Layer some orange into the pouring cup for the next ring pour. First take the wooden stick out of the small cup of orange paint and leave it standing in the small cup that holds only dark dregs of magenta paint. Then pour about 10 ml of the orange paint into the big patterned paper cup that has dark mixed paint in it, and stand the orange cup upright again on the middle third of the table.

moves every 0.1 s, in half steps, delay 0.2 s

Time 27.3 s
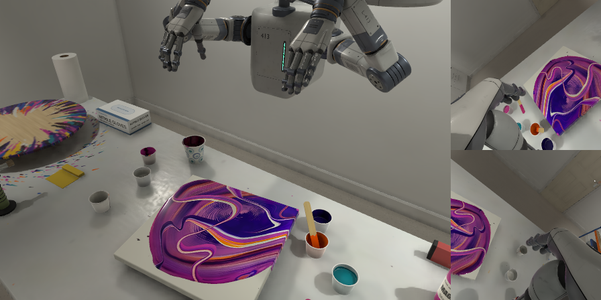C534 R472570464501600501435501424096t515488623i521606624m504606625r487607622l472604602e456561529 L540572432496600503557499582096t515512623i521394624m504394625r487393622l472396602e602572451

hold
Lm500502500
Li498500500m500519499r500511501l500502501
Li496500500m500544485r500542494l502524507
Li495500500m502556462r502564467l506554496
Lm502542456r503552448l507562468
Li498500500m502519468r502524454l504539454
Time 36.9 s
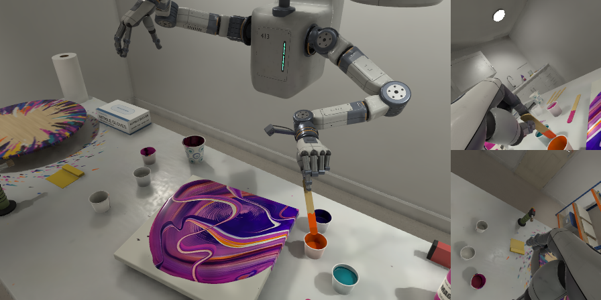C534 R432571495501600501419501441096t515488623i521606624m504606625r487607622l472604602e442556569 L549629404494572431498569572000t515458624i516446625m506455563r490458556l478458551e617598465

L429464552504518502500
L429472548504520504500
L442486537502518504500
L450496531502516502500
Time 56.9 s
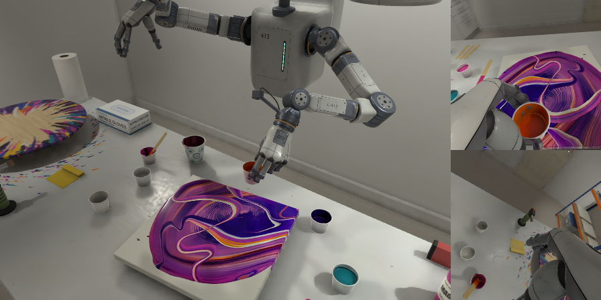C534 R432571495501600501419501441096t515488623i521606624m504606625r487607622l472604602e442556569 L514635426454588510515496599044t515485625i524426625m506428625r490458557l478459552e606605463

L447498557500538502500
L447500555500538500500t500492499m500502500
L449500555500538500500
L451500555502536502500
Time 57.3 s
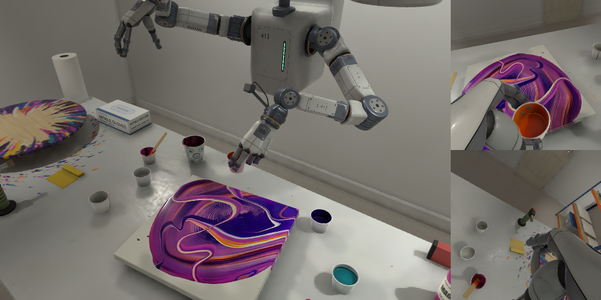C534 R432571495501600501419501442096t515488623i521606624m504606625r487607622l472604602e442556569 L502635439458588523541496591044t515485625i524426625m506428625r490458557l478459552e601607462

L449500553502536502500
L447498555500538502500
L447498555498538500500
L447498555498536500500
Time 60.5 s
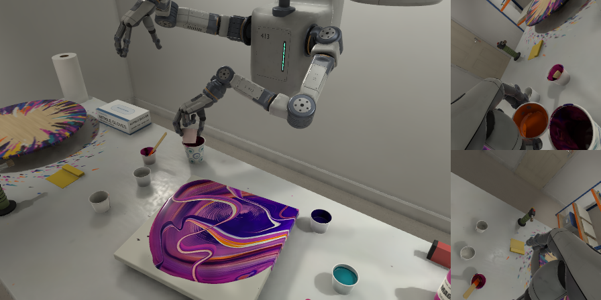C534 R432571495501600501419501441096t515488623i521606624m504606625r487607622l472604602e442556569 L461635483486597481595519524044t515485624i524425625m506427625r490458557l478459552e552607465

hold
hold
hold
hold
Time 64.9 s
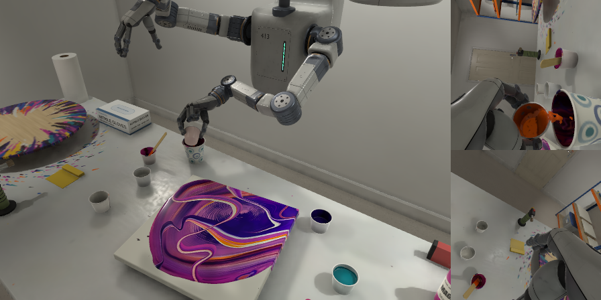C534 R432571495501600501419501441096t515488623i521606624m504606625r487607622l472604602e442556569 L463636486484569430595531509044t515485624i524425625m506427625r490458557l478459552e542608473

hold
hold
hold
hold
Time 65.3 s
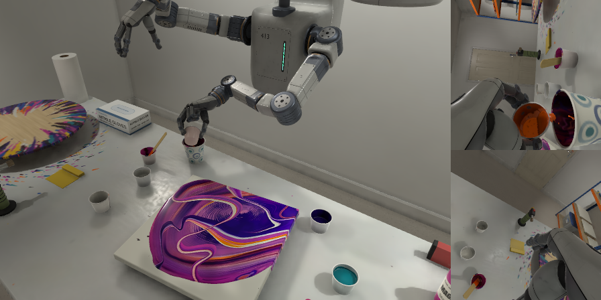C534 R432571495501600501419501441096t515488623i521606624m504606625r487607622l472604602e442556569 L463636485484569430595531509044t515485624i524425625m506427625r490458557l478459552e543608473

hold
hold
hold
hold
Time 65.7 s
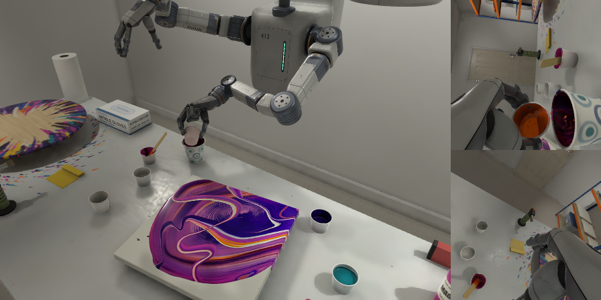C534 R432571495501600501419501441096t515488623i521606624m504606625r487607622l472604602e442556569 L463636485484569430595531509044t515485624i524425625m506427625r490458557l478459552e543608473

Lt502492499
hold
hold
hold
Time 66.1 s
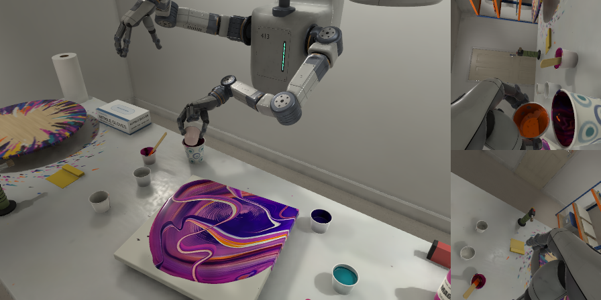C534 R432571495501600501419501441096t515488623i521606624m504606625r487607622l472604602e442556569 L463636485484569430595531509044t516485624i524425625m506427625r490458557l478459552e543608473

hold
hold
Lt499492499
hold
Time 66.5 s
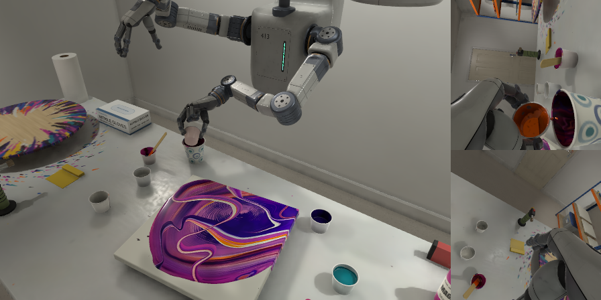C534 R432571495501600501419501441096t515488623i521606624m504606625r487607622l472604602e442556569 L463636485484569430595531509044t516485624i524425625m506427625r490458557l478459552e543608473

hold
hold
L500496498508500498500
L500492496520500497500
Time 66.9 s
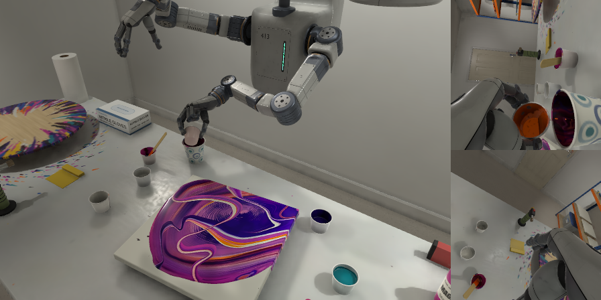C534 R432571495501600501419501441096t515488623i521606624m504606625r487607622l472604602e442556569 L463636485484569430595531509044t515485624i524425625m506427625r490458557l478459552e543608473

L500490492528500498500
L501490488534498498500
L499490488538500500500
L499490488538500500500
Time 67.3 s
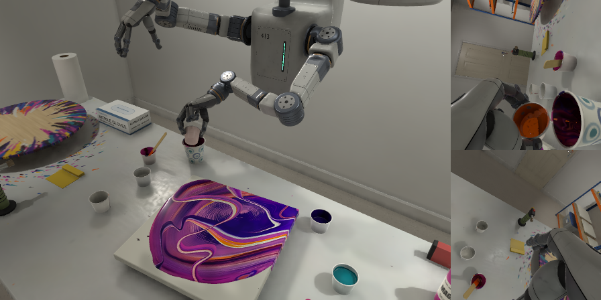C534 R432571495501600501419501441096t515488623i521606624m504606625r487607622l472604602e442556569 L463636485485580442595528514044t515485624i524425625m506427625r490458557l478459552e545608471

L501492490538500498500e521494481
L501494490538500498500e521494481
L499496488538500500500
L501498488538500498500
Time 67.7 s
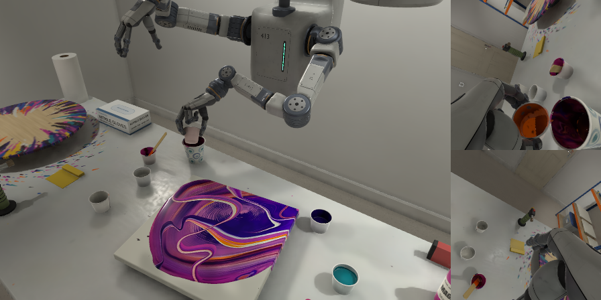C534 R432571495501600501419501441096t515488623i521606624m504606625r487607622l472604602e442556569 L463635483486593467595522521044t515485624i524425625m506427625r490458557l478459552e550607467

L501498490538500498500
L502498492538500498500
L507502488538500498500
L509502488538500500500
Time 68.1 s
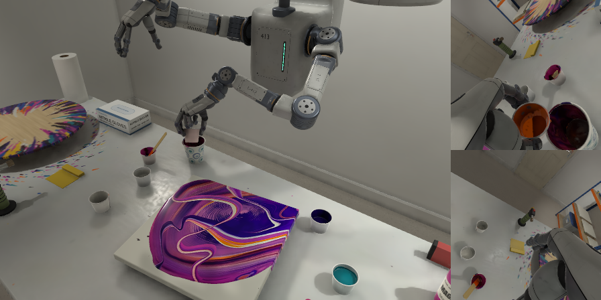C534 R432571495501600501419501441096t515488623i521606624m504606625r487607622l472604602e442556569 L463635483487599495595514526044t515485624i524425625m506427625r490458557l478459552e554608464

L511502487538498500500
L513502489538500498500
L517504485538500498500
L525504481536500498500
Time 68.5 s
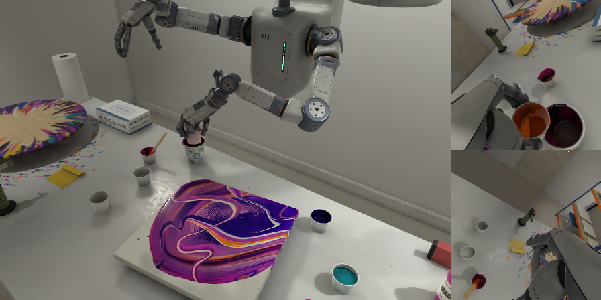C534 R432571495501600501419501441096t515488623i521606624m504606625r487607622l472604602e442556569 L465636482488596523595505530044t515485624i524425625m506427625r490458557l478459552e560609463

L552504467524500499500
L579510454512500499500
L587528455506500500500
L574550464502500500500
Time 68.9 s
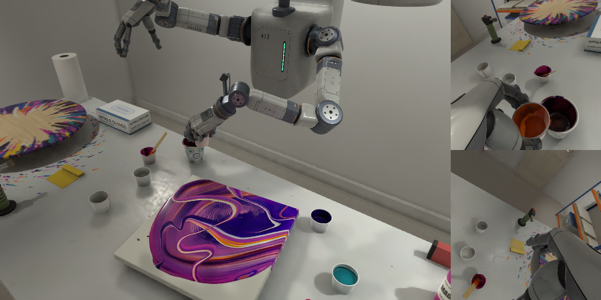C534 R432571495501600501419501441096t515488623i521606624m504606625r487607622l472604602e442556569 L474637477489589544595498530044t515485624i524425625m506427625r490458557l478459552e569610461

L543572480
L514578495
L504570500t502492499i500505499
L502550498
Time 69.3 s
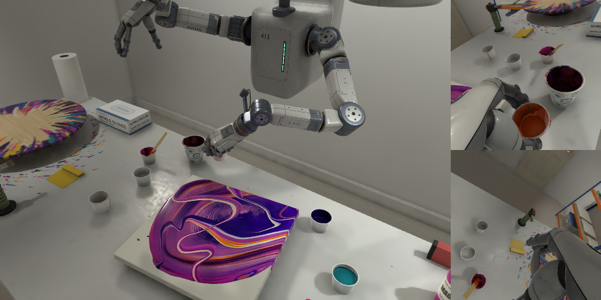C534 R432570495501600501419501441096t515488623i521606624m504606625r487607622l472604602e442556569 L487649471488588545595497530044t515485624i524425625m506427625r490458557l478459552e586612462

L500540500
L500532500
L500518500
hold
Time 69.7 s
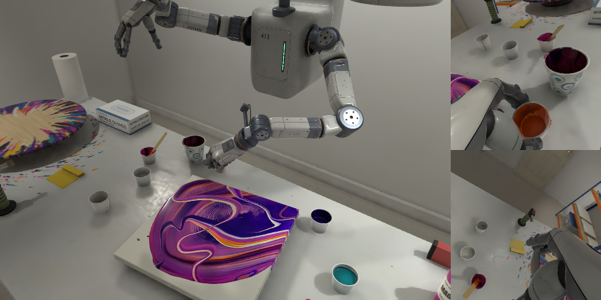C534 R432571495501600501419501441096t515488623i521606624m504606625r487607622l472604602e442556569 L487660471489588545595497530044t516485624i524425625m506427625r490458557l478459552e586616465

hold
hold
hold
Lt500495500i499504500m500502500
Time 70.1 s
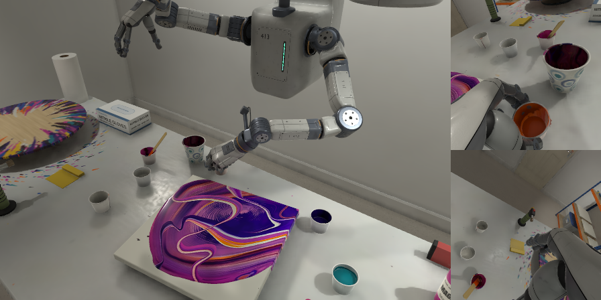C534 R432571495501600501419501441096t515488623i521606624m504606625r487607622l472604602e442556569 L487662471489589545595497530044t516485624i524425625m506427625r490458557l478459552e586617465

Lt500498500i500501500m500501500
Lt500501500i500499500m500499500
Lt500503500i500496500m500496500
Lt500505500i500494500m500493500
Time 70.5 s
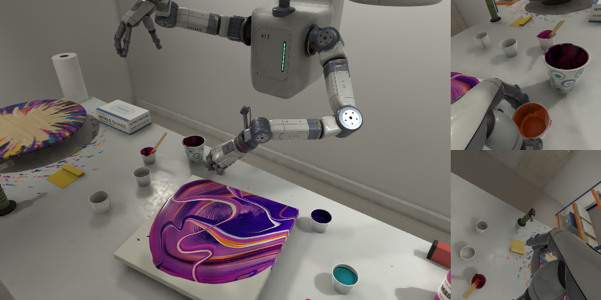C534 R432571495501600501419501441096t515488623i521606624m504606625r487607622l472604602e442556569 L487662471489589545595497530045t516486624i524425625m506427625r490458557l478459552e586617465

Lt500513500i500486500m500484500r500500503l500501503
Lt499509500r500500504
Lt499505500i500492500r500501503l500500503
Lr500500502l501501504
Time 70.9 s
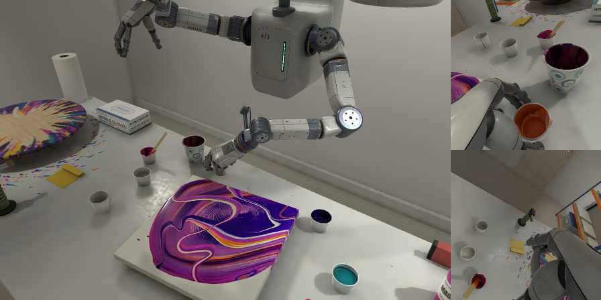C534 R432571495501600501419501441096t515488623i521606624m504606625r487607622l472604602e442556569 L487662471489589545595497530064t516494625i524415626m506416626r490458559l478459554e586617465

Lr500500502l501502503
L500494500r500500502l501501503
L500472500r500500502l500500502
L500448500r500500502e501478482
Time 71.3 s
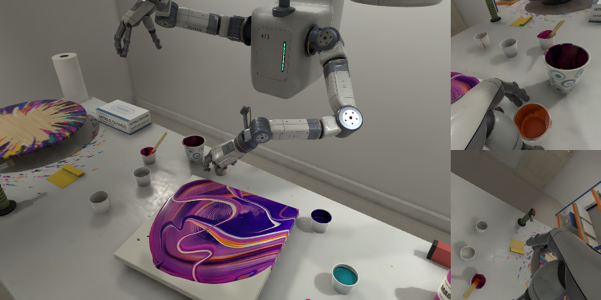C534 R432571495501600501419501441096t515488623i521606624m504606625r487607622l472604602e442556569 L487662471489589545595497530072t515497624i524410626m506410625r490458562l479461558e586617465

L500434502l500500501
L504428504r500501501
L510418507r500501501
L515412511
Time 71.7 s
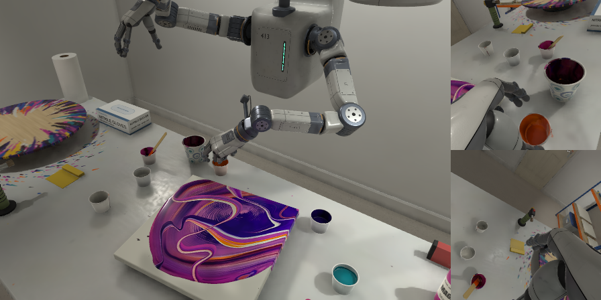C534 R432571495501600501419501441096t515488623i521606624m504606625r487607622l472604602e442556569 L487650471489589545595497530072t515497624i524410626m506410625r490458564l479461560e587613462

L521416511r500501501
L523424511
L520438507
L514456505
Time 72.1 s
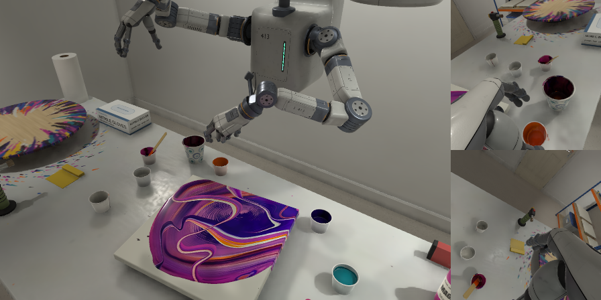C534 R432571495501600501419501441096t515488623i521606624m504606625r487607622l472604602e442556569 L491632473488589545595497530072t515497624i524410626m506410625r490459566l479461560e588607458

L508476502
hold
hold
hold
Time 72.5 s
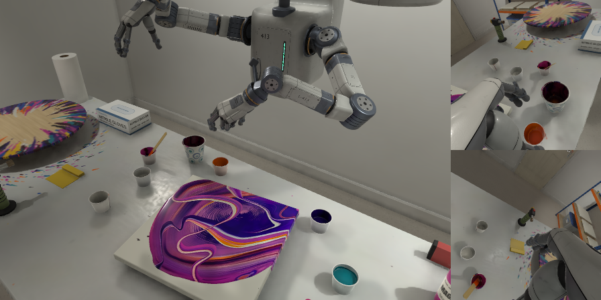C534 R432571495501600501419501442096t515488623i521606624m504606625r487607622l472604602e442556569 L494624474489589545595497530072t515497624i524410626m506410625r490460566l479461560e589603456

hold
hold
hold
hold
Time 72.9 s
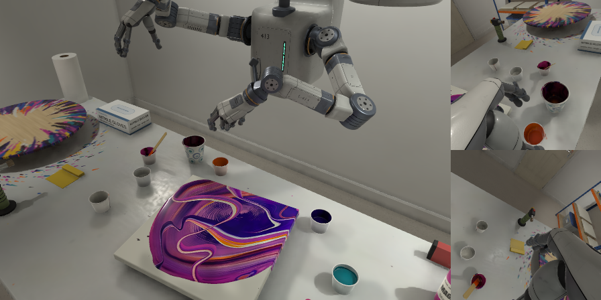C534 R432571495501600501419501442096t515488623i521606624m504606625r487607622l472604602e442556569 L494624474489589545595497530072t515497624i524410626m506410625r490460566l479461560e589603456

hold
hold
hold
hold
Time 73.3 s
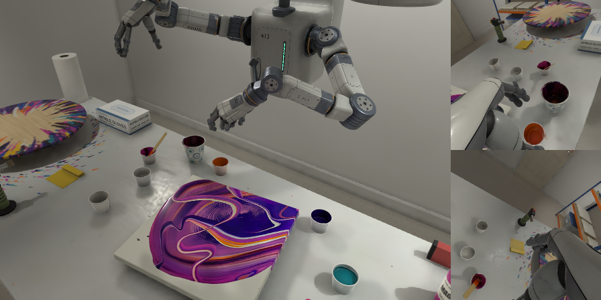C534 R432571495501600501419501441096t515488623i521606624m504606625r487607622l472604602e442556569 L494624474489589545595497530072t515497624i524410626m506410625r490460566l479461560e589603456

hold
hold
hold
hold
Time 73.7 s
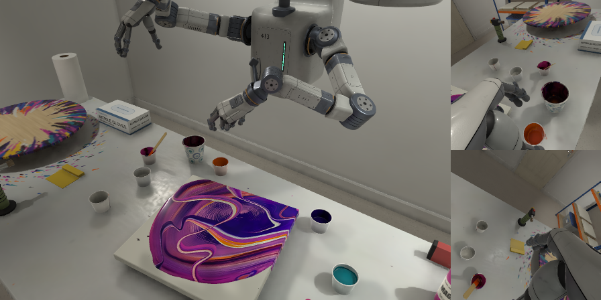C534 R432571495501600501419501441096t515488623i521606624m504606625r487607622l472604602e442556569 L494624474489589545595497530072t515497624i524410626m506410625r490460566l479461560e589603456

hold
hold
hold
hold
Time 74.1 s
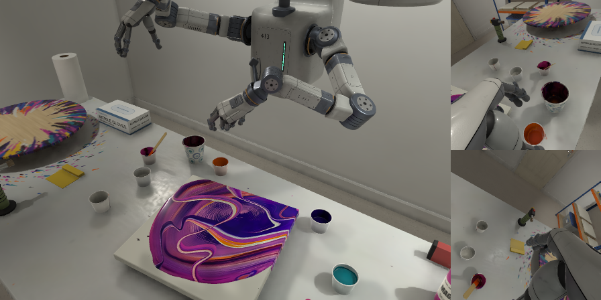C534 R432571495501600501419501441096t515488623i521606624m504606625r487607622l472604602e442556569 L494624474489589545595497530072t515497624i524410626m506410625r490460566l479461560e589603456

done
